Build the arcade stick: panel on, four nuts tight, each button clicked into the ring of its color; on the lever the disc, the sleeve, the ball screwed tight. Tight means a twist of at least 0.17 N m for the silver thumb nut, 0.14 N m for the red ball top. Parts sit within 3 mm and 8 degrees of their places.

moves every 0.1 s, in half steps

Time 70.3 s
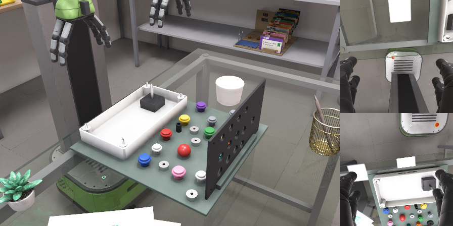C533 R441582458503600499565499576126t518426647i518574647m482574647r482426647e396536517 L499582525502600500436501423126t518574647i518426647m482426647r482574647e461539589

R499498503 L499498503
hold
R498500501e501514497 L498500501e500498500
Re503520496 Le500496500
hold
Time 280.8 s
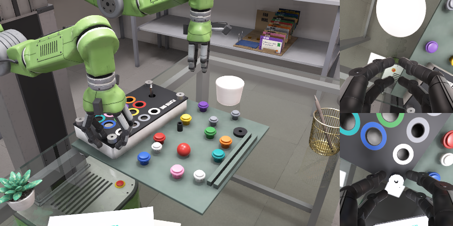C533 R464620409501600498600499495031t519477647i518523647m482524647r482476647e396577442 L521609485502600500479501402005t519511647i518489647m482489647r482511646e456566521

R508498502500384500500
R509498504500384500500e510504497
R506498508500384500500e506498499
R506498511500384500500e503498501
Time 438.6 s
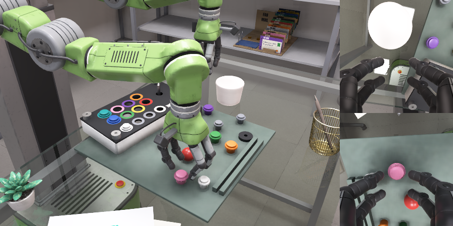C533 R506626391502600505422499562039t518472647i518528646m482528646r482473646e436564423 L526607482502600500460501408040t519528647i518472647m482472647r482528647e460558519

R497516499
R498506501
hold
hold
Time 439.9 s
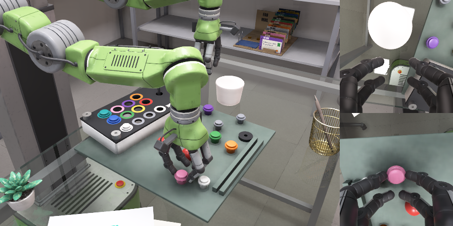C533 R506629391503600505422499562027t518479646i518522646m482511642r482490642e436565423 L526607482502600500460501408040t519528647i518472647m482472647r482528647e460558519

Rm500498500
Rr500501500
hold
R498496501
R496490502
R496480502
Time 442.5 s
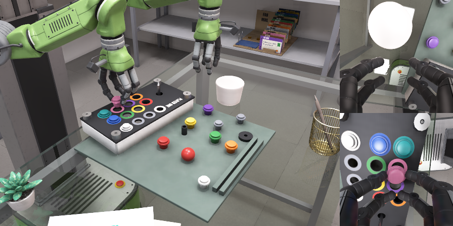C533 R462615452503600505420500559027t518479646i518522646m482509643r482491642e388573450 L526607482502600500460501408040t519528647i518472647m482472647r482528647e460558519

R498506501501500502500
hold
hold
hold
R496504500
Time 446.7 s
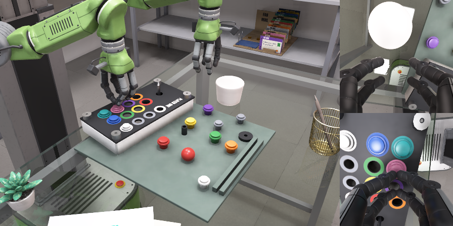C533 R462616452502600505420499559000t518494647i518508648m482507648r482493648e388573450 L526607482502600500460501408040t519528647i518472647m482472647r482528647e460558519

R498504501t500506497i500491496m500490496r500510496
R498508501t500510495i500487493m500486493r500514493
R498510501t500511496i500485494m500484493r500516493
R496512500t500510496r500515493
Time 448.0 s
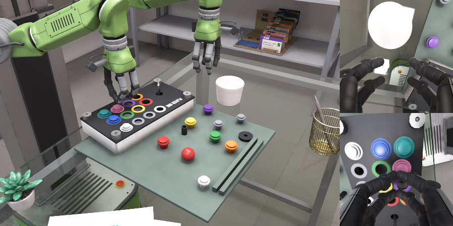C533 R465614448504600505437499578000t518495647i518507647m482505647r482494647e390571449 L526607482502600500460501408040t519528647i518472647m482472647r482528647e460558519

R536490449500584500500t500494500i500504500m500505500r500495500
R540492443499588498500t500497500i500502500m500503500r500498500
R539496441499590498500t500494500i500506500m500506500r500494500
R538498444499592498500t500498500i500502500m500503500r500498500
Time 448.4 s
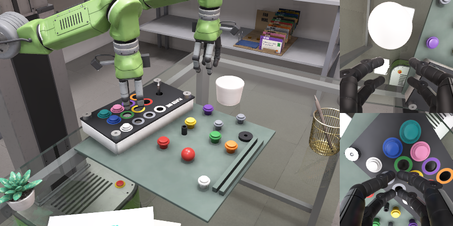C533 R475612437505600502498498600003t518491647i518509646m482509647r482491647e399566447 L527607482502600500460501408040t519528647i518472647m482472647r482528647e460558519

R538496444497592499500t500495500i500505500m500505500r500495500
R536496444497590499500t500498500i500502500m500503500r500497500
R536496444499590498500t500496500i500504500m500504500r500495500
R537498442499590498500r500497500
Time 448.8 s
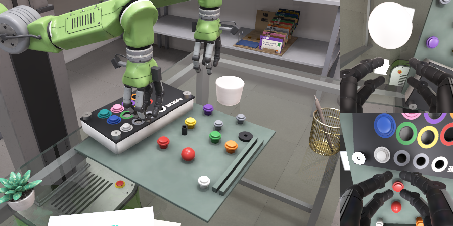C533 R484612424504600498563499578011t518486647i518513646m482514647r482486647e409561443 L526607482502600500460501408040t519528647i518472647m482472647r482528647e460558519

R539498441499592498500t500496500i500504500m500504500r500496500
R537498442499592498500r500498500
R535502443497590499500t500497500i500504500m500503500r500497500
R535506443497590499500t500498500m500503500e549484469
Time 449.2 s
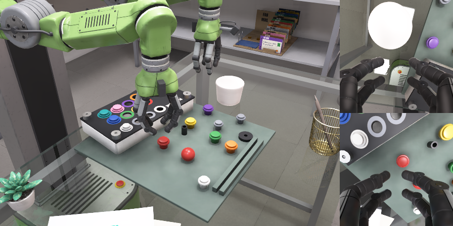C533 R494612410501600495598500519019t518482647i518517646m482517647r482483647e420556437 L526607482502600500460501408040t519528647i518472647m482472647r482528647e460558519

R537506442499592498500t500497500i500503500m500503500r500497500
R540504443499592498500r500497500
R541500442497590499500t500497500i500503500m500503500r500497500e554478462 Le502498499
R541500440497590499500r500497500
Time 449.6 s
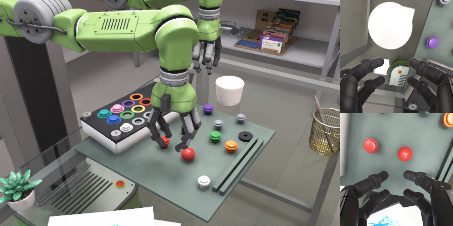C533 R503614396497600495587501451025t518479647i518520646m482520647r482479647e432550428 L526607482502600500460501408040t519528647i518472647m482472647r482528647e460558519

R540502443498590496500t500497500i500503500m500503500r500497500
R538502448498586496500
R532504458499572498500t500498500i500502500m500502500r500498500
R526504468497558499500i500502500m500502500
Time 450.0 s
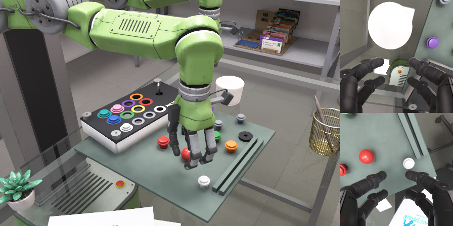C533 R511615384494600498541501409031t518476647i518523647m482523647r482477647e443541419 L526607482502600500460501408040t519528647i518472647m482472647r482528647e460558519

R518504479496540497500t500499500r500499500
R511504487498524496500
R502502495
R499498498499502498500
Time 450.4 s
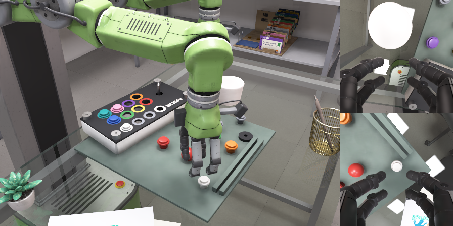C533 R514616380494600498521500402033t518476647i518525647m482525647r482476647e447538416 L526607482502600500460501408040t519528647i518472647m482472647r482528647e460558519

hold
hold
R496508502
R496516502e502518499 Le504498498
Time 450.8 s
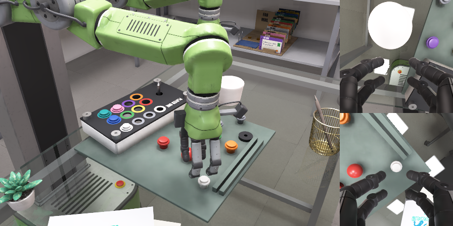C533 R514617380494600498521499402033t518476647i518525647m482525647r482476647e447539416 L526607482502600500460501408040t519528647i518472647m482472647r482528647e460558519

R496528502
R496540502
R496542502
R494540501
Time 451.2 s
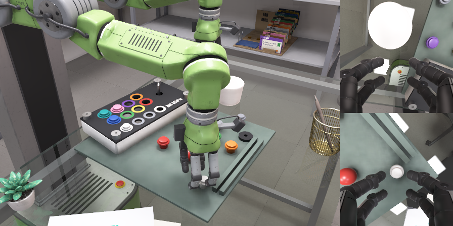C533 R513626380494600498521499402033t518476647i518525647m482525647r482476647e448543416 L526607482502600500460501408040t519528647i518472647m482472647r482528647e460558519

R496528500
R498516501
R498506501
hold
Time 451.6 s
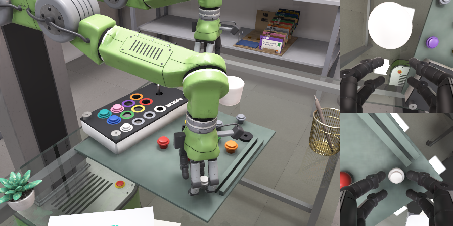C533 R513629380494600498521499402033t518476647i518525647m482525647r482476647e448545416 L526607482502600500460501408040t519528647i518472647m482472647r482528647e460558519

hold
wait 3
R495496503
hold
hold
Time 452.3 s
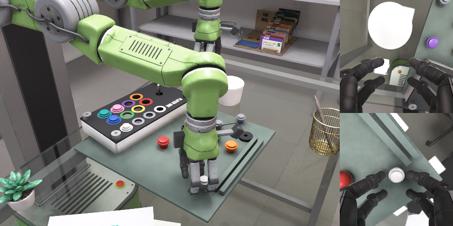C533 R513629380495600498521499402033t518476647i518525647m482525647r482476647e448545416 L526607482502600500460501408040t519528647i518472647m482472647r482528647e460558519

hold
hold
Rt500506500i500494500m500494500r500506500
Rt500511500i500489500m500488500r500511500
Rt500503499i500496499m500495499r500505499
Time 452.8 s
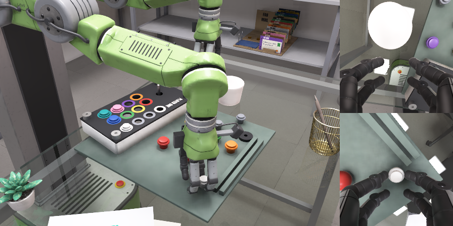C533 R513629380495600498521499402023t518481647i518520647m482518647r482482647e448545416 L526607482502600500460501408040t519528647i518472647m482472647r482528647e460558519

Rt500505498i500491497m500491497r500509497
Rt500508496i500486494m500490495r500511495
Ri500487496
Rt500510497i500487496m500493498
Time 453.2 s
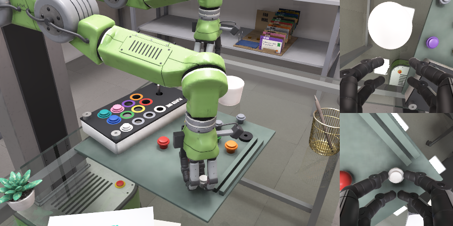C533 R513629380495600498521499402022t518481646i518519646m482508642r482493642e448545416 L526607482502600500460501408040t519528647i518472647m482472647r482528647e460558519

Rt500510497
hold
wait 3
R496494502
R496486502e496504502
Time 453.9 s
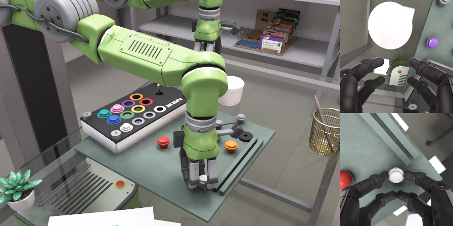C533 R513628380495600498521499402022t518481646i518519646m482507643r482493642e448545416 L526607482502600500460501408040t519528647i518472647m482472647r482528647e460558519

R496474502e493508504
R495464507e492512506
R489458522e485522515
R480460540
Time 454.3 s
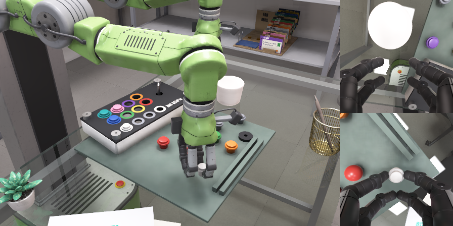C533 R512621383495600498521499402022t518481646i518519646m482507643r482493642e444549418 L526607482502600500460501408040t519528647i518472647m482472647r482528647e460558519

R470464563
R464470585
R462478595
R462484599
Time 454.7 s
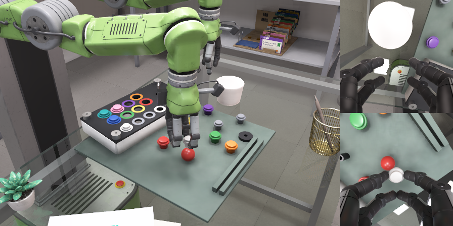C533 R504614401496600497521498402022t518481646i518519646m482507643r482493642e434554429 L526607482502600500460501408040t519528647i518472647m482472647r482528647e460557519

R461488600502498504500
R460490599
R461496602
R463500606e459512542
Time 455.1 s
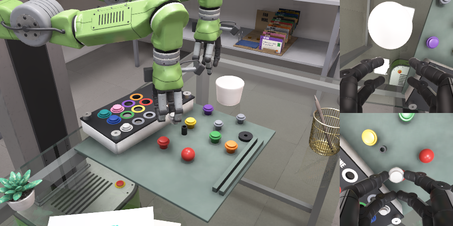C533 R496613423495600497522498402022t518481646i518519646m482507643r482493642e423556440 L526607482502600500460501408040t519528647i518472647m482472647r482528647e460558519

R461502600
R461502593e461510532
R465502580503498501500e470514525
R472506562
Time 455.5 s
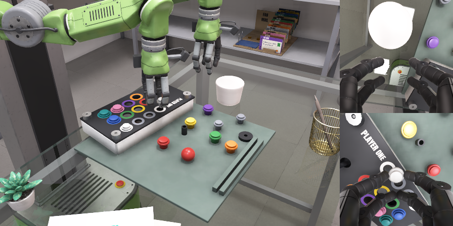C533 R488613442495600497523498403022t518481646i518519646m482507643r482493642e413560448 L526607482502600500460501408040t519528647i518472647m482472647r482528647e460558519

R483514536
R493518513
hold
R498504501
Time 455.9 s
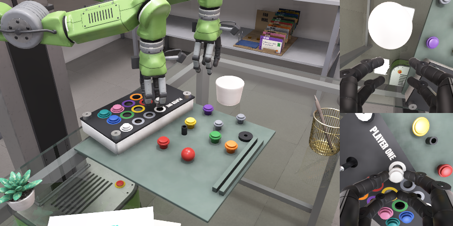C533 R487616445495600498523499403022t518481646i518519646m482507643r482493642e411561449 L527607482502600500460501408040t519528647i518472647m482472647r482528647e460558519

hold
hold
R499502498
R500506496
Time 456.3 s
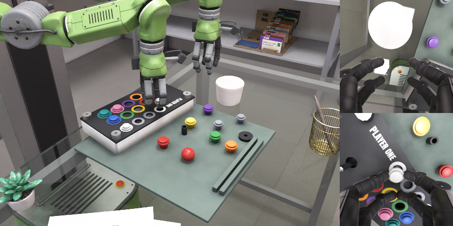C533 R487617445495600498523499403022t518481646i518519646m482507643r482493642e411561449 L526607482502600500460501408040t519528647i518472647m482472647r482528647e460558519

hold
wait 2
R498498501
hold
R498500501
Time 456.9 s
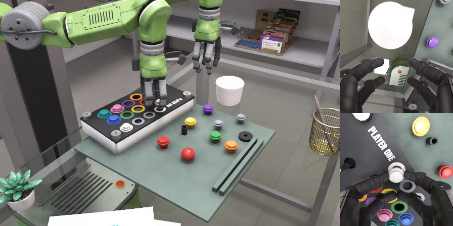C533 R487617445495600498523499403022t518481646i518519646m482507643r482493642e412561449 L526607482502600500460501408040t519528647i518472647m482472647r482528647e460558519

R497502499
R497506499
R498508501
R498506501
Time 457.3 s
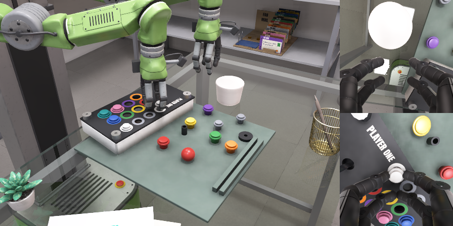C533 R487619445495600498523499403019t518483646i518518646m482507643r482493642e411562449 L526607482502600500460501408040t519528647i518472647m482472647r482528647e460558519

Rt500509497i500487496m500498499r500503500
hold
Ri500486495
Ri500485495
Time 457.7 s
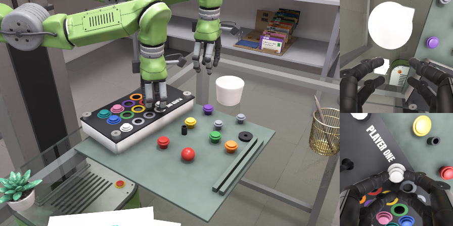C533 R487619444495600498523499403021t518482646i518519647m482507643r482494643e411562449 L526607482502600500460501408040t519528647i518472647m482472647r482528647e460558519

hold
hold
R500500500
hold
hold
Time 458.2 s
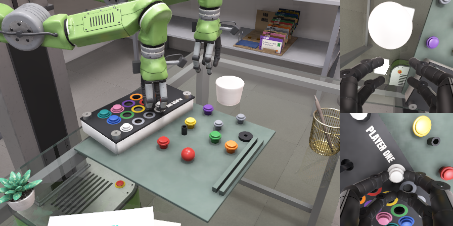C533 R487619444495600498523499403021t518482646i518519647m482507643r482494643e412562449 L526607482502600500460501408040t519528647i518472647m482472647r482528647e460558519

R497498499
hold
R498500501
R498502501
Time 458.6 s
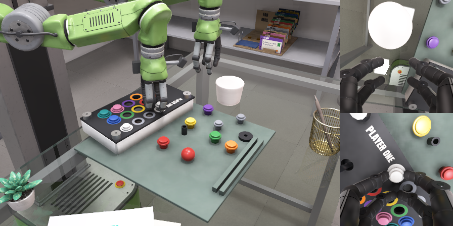C533 R487619444495600498523499403018t518483646i518517646m482507643r482494643e412562449 L526607482502600500460501408040t519528647i518472647m482472647r482528647e460558519

R497502499t500505499i500492498m500499500r500501500
Rt500499500i500502500m500501500r500499500
Rt500498500i500502500m500501500r500499500
Rt500498500i500502500m500502500r500498500
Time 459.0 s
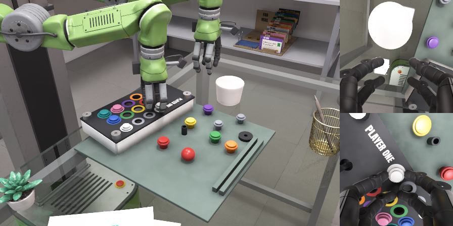C533 R487619444495600498523499403025t518480647i518521647m482508643r482493643e412562449 L526607482502600500460501408040t519528647i518472647m482472647r482528647e460558519

Rt500498500i500502500m500502500r500498500
Rt500498500i500503500m500503500r500497500
Rt500495500i500504500m500510502r500489502
Rt500497500i500502500m500512503r500487503
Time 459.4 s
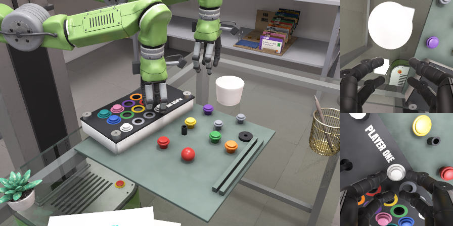C533 R487619444495600498523499403032t518476647i518524647m482514644r482486644e412562449 L526607482502600500460501408040t519528647i518472647m482472647r482528647e460558519

Rt500499500m500511503r500489503
Rm500507502r500493502
R498494501
R498486501m500502500r500498500
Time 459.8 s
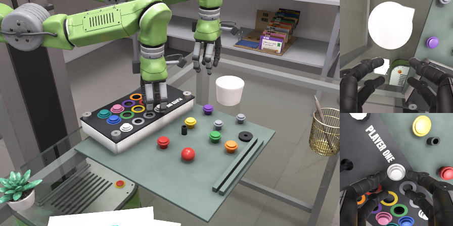C533 R487619444495600498523499403032t518476647i518524647m482523647r482477647e412562449 L526607482502600500460501408040t519528647i518472647m482472647r482528647e460558519

R497482499t500506500i500493500m500495500r500505500
R496488500t500511500i500489500m500494500
R496494502t500506500i500494500m500495500
Rt500505500i500494499m500495500r500505500
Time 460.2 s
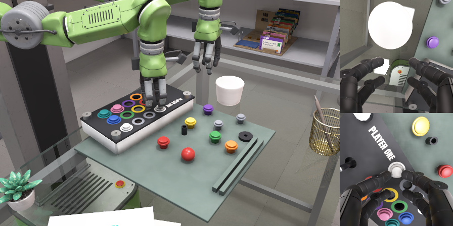C533 R487617445495600498523499403016t518485647i518516647m482518646r482482647e411561449 L526607482502600500460501408040t519528647i518472647m482472647r482528647e460558519

Rm500495500r500505500
Rt500503499i500495498m500497499r500503499
Rt500507497i500490497m500492497r500508497
Rt500505500i500496500m500496500r500505500
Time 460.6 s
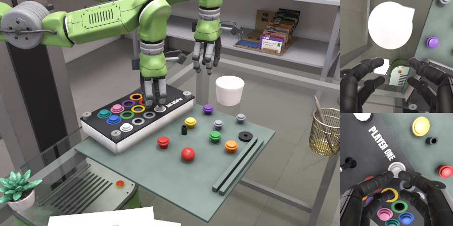C533 R487617445495600498523499403003t518490645i518509645m482511645r482489645e411561449 L526607482502600500460501408040t519528647i518472647m482472647r482528647e460558519

Ri500498501r500503501
Rt500502502i500499502m500499502r500502502
Rt500504501i500497501m500497501r500504501
Rt500504500i500496500m500495500r500505500
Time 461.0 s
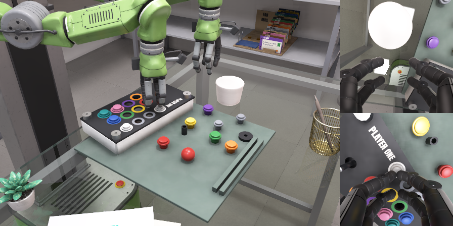C533 R487617445495600498523499403000t518493647i518508647m482509647r482492647e411561449 L526607482502600500460501408040t519528647i518472647m482472647r482528647e460558519

R497504499i500496500m500495500r500505500
R497508499t500505498i500494498m500495498r500505498
R497510499t500508496i500489495m500491495r500510495
R498512501t500510495i500486494m500488494r500513493
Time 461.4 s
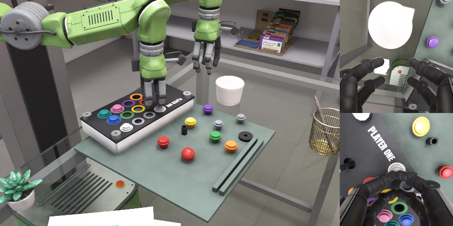C533 R487617445495600498523499403000t518495647i518506647m482507646r482495647e411562449 L526607482502600500460501408040t519528647i518472647m482472647r482528647e460558519

R497512499t500511495i500485493m500487494r500514493
R497512499
Rm500487494
hold
R496510500e503492501
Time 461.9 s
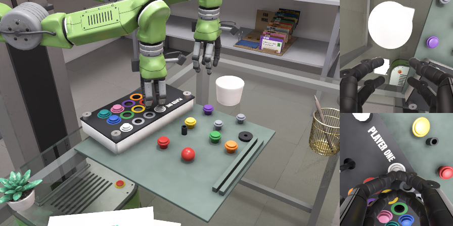C533 R487618445496600498523499403000t518495647i518506646m482506646r482495646e411562449 L526607482502600500460501408040t519528647i518472647m482472647r482528647e460558519

R496504502e503488501 L499496494500502500500
R496494500e503492501 L498496483500504500500
R487484489e496502497 L494500467500506500500
R479474473 L489504449500510500500
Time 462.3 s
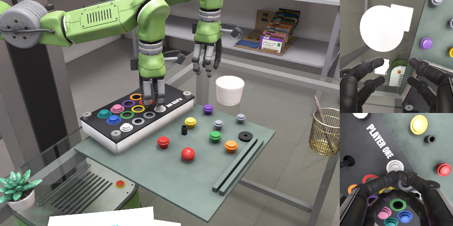C533 R486616443495600498523499403000t518495647i518506647m482506646r482495646e411560448 L526608477501600500457501410040t519528647i518472647m482472647r482528647e461557517

R467472452 L487512432499514498500
R459474431 L487520425499514498500
R452480419 L487528432500512500500
R451484413 L490528447499510498500
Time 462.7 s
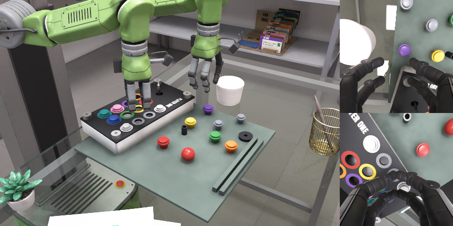C533 R477610427495600499523500403000t518495647i518506647m482506646r482495646e404559445 L524613462501600501448502415040t519528647i518472647m482472647r482528647e464559510

R455490411e488496490 L494524467497506499500e507534483
R455494411 L495518487497504499500
R453494412
R449494414 L496502502
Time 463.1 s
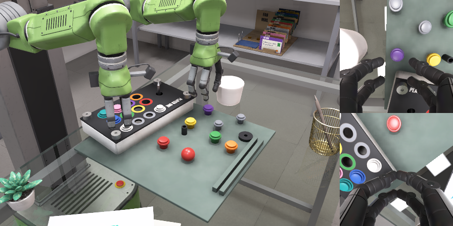C533 R467609407495600499523500403000t518495647i518506647m482506646r482495646e400559442 L523616459502600500446501416040t519528647i518472647m482472647r482528647e465563508

R452492414
R456494417
R460496429 L500500500
R465498446
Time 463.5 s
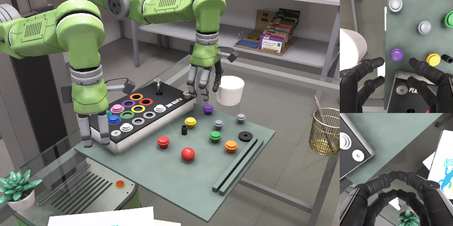C533 R458608390495600499523500403000t518495647i518506647m482506646r482495646e399559437 L523616458502600500446501416040t519528647i518472647m482472647r482528647e465564508

R477500465
R487500480
R494500492
hold
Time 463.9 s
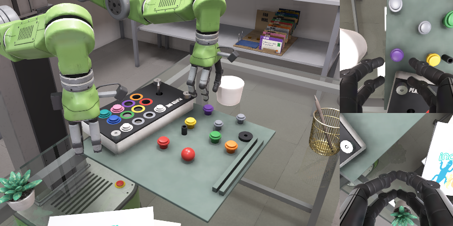C533 R456608386495600498523499403000t518495647i518506647m482506646r482495646e398560436 L523616458502600500446501416040t519528647i518472647m482472647r482528647e465564508

R498500501
hold
L498500501
L499510503
L497522504
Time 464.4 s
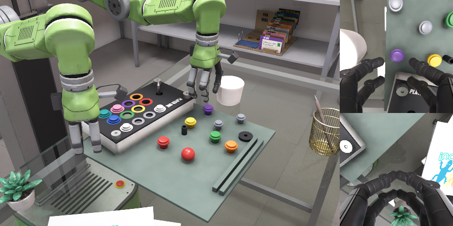C533 R456609386495600498523499403000t518495647i518506647m482506646r482495646e398560436 L523618459502600500446501416040t519528647i518472647m482472647r482528647e465564508

L497540504
L496552502
L496544502
L498528501
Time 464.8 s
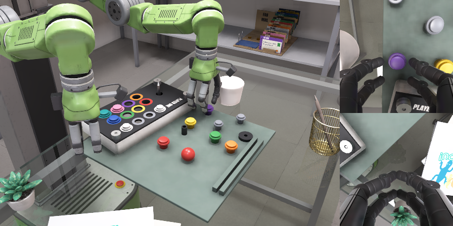C533 R456609386495600498523499403000t518495647i518506647m482506646r482495646e398560436 L523627459502600500446501416040t519528647i518472647m482472647r482528647e464568509

L498512501
L498502501
hold
hold
L496502502
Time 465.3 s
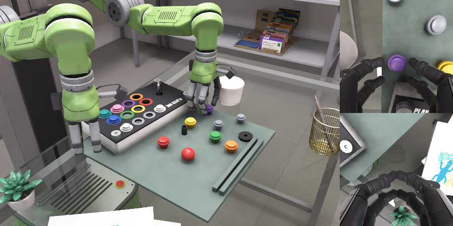C533 R456609386495600498523499403000t518495647i518506647m482506646r482495646e398560436 L523628459502600500446501416040t519528647i518472647m482472647r482528647e464569509

L495504503
hold
hold
hold
Lt500494500i500506500m500505500r500494500
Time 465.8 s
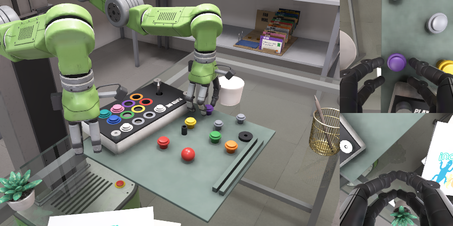C533 R456609386495600498523499403000t518495647i518506647m482506646r482495646e398560436 L522629459502600500446501416039t519528647i518472647m482472647r482528647e463569509

Lt500488500i500511500m500511500r500489500
Lt500498499i500502499m500502499r500497499
Lt500495498i500507498m500507498r500493498
Lt500492497i500512496m500510497r500490497
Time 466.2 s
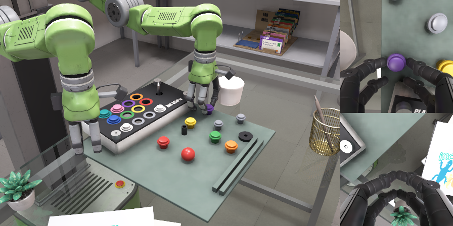C533 R456609386495600498523499403000t518495647i518506647m482506646r482495646e398560436 L522629459502600500446501416029t519522646i518477646m482480645r482519646e463569509

Lt500490497i500514496m500512496r500488496
Lt500490497i500514496m500509497r500491497
Li500514496r500495498
hold
Lm500501500r500499500
